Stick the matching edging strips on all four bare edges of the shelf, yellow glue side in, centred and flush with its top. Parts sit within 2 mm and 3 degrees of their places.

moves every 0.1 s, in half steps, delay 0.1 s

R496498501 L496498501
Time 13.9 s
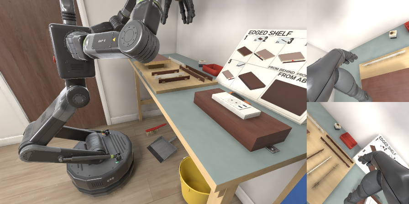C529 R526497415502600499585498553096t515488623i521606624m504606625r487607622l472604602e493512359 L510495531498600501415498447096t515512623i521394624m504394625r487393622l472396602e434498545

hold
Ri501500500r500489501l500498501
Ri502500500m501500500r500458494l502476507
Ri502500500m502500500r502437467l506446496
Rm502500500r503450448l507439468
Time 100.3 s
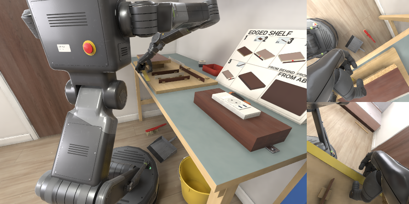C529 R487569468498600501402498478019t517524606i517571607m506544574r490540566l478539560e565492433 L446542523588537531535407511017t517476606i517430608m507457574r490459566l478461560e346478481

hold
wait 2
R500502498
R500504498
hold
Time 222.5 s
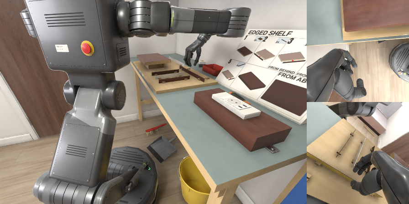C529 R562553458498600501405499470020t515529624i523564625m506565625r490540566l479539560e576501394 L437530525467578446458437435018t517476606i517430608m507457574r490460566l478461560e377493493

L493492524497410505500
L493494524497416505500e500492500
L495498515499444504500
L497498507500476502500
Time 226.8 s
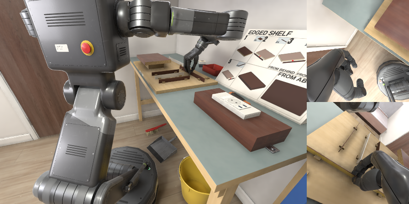C529 R560564459498600501405499470000t515540624i524553625m506553626r490540564l479539558e576504395 L438529531498576435500435424018t517476606i517430608m507457574r490460566l478461560e376492493

Rr500500497
Rr500500497l501500498
Rr500500497l501501498
Rr500500497l501501498
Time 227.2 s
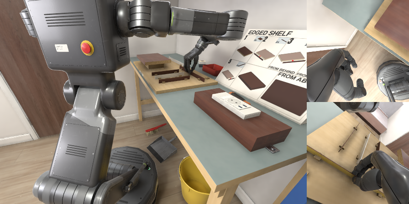C529 R560564458498600501405499470000t515540624i523553625m506553626r490540561l479540556e576504395 L438529530498576435500435424018t517476606i517430608m507457574r490460566l478461560e376492493

R498488498
R498470498r500501497l500500498
R496450503504496499500
R493436507508488498500l500500498
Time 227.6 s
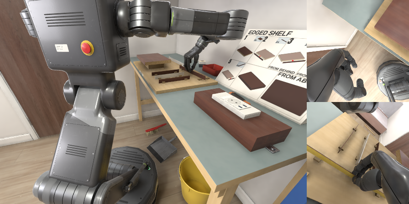C529 R560560459498600502405499469000t515540624i523553625m506552626r491541558l479540553e576502395 L438529531498576435500435424018t517476606i517430608m507457574r490460566l478461560e376492493

R491430516516478497500 L496498499
R489430525523468493500r499501499l500501499
R487436537531456490500
R481444547534446489500
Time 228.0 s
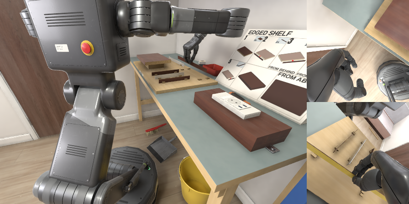C529 R559547464500599516413508451000t515540624i523553625m506552626r490542557l479541552e576500397 L438529531498576435500435424018t517476606i517430608m507457574r490460566l478461560e376492493

R478450551538440488500e497488533
R476454552540436486500e496488531
R477460548538436484500e496488529
R475460546538434484500e495490527
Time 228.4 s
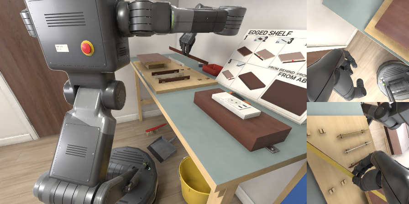C529 R555538475497591540441531425000t515540624i523553625m506552626r490542556l478541551e575498403 L438529531498576435500435424018t517476606i517430608m507457574r490460566l478461560e376492493

R472462544536434485500
R470464545534434485500
R468464543531434483500
R468462541531434481500
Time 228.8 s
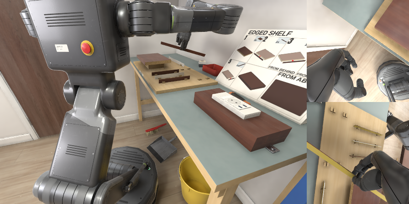C529 R550532484485582555476551417000t515540624i523553625m506552626r490542556l478541551e575497406 L438529531498576435500435424018t517476606i517430608m507457574r490460566l478461560e376492493

R467464537529432482500
R466468535529432480500
R464468534526432478500
R460470533526432478500
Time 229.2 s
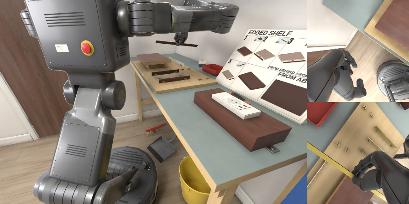C529 R542524493467573559525568431000t515540624i523553625m506552626r490542556l478541551e573496412 L438529531498576435500435424018t517476606i517430608m507457574r490460566l478461560e376492493

R459472529524432477500
R458476525523432475500e495490515
R457478521521432475500
R457478517521432473500
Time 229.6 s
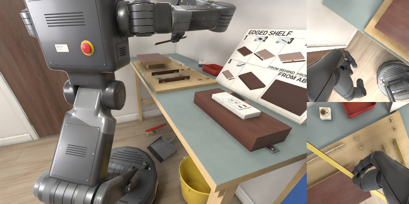C529 R534520498452571552561569462000t515540624i523553625m506552626r490542556l478541551e572494416 L438529531498576435500435424018t517476606i517430608m507457574r490460566l478461560e376492493

R458480515519432472500
R458480513519432472500
R458484513518432470500
R459488510518432468500
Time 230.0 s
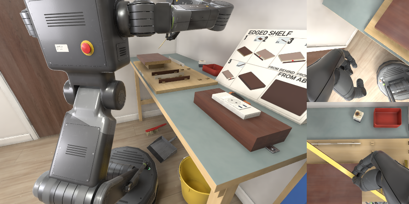C529 R525517501445575537582558504000t515540624i523553625m506552626r490542556l478541551e571494418 L438529531498576435500435424018t517476606i517430608m507457574r490460566l478461560e376492493

R460492506518434468500
R460496502516434466500
R461500500516436466500
R461502500515436464500
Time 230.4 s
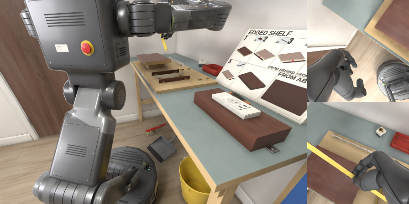C529 R518516501449583523582539541000t515540624i523553625m506552626r490542556l478541551e570494420 L438529531498576435500435424018t517476606i517430608m507457574r490460566l478461560e376492493

R463506499515436462500e499498504
R463510497514436460500e500496502
R466514495514436460500
R468518492514436458500t500509497r500501499l500501499
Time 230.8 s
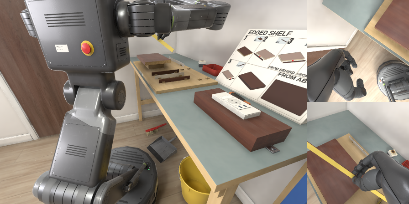C529 R511519500466593512560511580000t515540624i523553625m506552626r490542556l478541551e570493421 L438529531498576435500435424018t517476606i517430608m507457574r490460566l478461560e376492493

R470524492514438458500
R469530490514440458500
R471534490514440456500
R471538490513440454500
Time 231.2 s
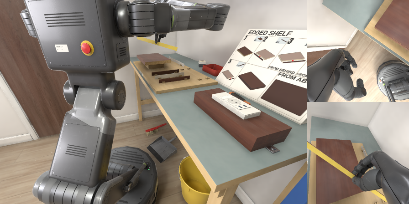C529 R507524498486598511528493596000t515540624i523553625m506552626r490543556l478542551e569494421 L438529531498576435500435424018t517476606i517430608m507457574r490460566l478461560e376492493

R476532493511452465500
R487518495506474480500
hold
hold
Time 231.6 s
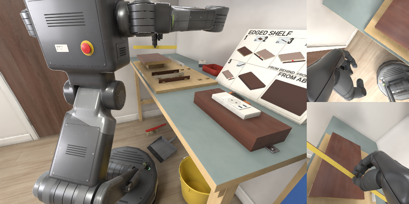C529 R504530497502599516499484599000t515540624i523553625m506552626r490543556l478542551e569496421 L438529531498576435500435424018t517476606i517430608m507457574r490460566l478461560e376492493

R498498498500500502500
hold
hold
hold
B501502496
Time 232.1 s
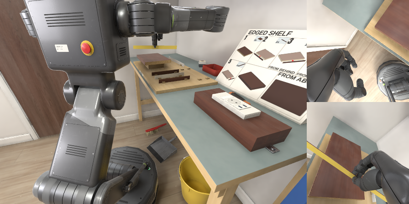C529 R504530497502599516499484599000t515540624i523553625m506552626r490543556l478542551e570496421 L438529531498576435500435424018t517476606i517430608m507457574r490460566l478461560e376492493

B502506490
B504511482
B506516474
B508520467
